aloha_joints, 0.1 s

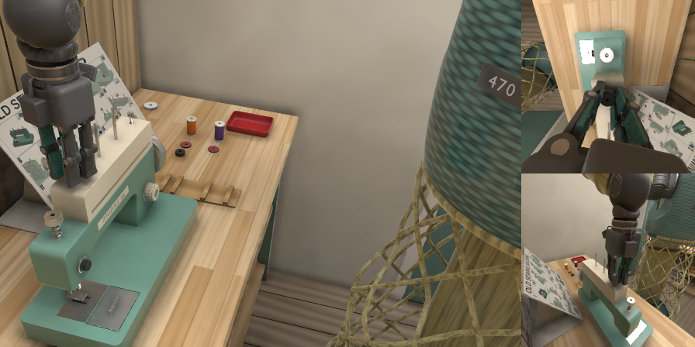R joints 120 61 37 121 90 61 -159, 599 -357 277, 0 0 -100, 53 -85 0, 22. Torso joints 847. Base. Camera 634 266 694, -41 -70 -58, -89 45 9
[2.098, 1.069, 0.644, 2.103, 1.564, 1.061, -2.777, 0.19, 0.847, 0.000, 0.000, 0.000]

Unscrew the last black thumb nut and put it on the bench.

[2.118, 1.075, 0.647, 2.107, 1.580, 1.079, -2.785, 0.11, 0.847, 0.000, 0.000, 0.000]
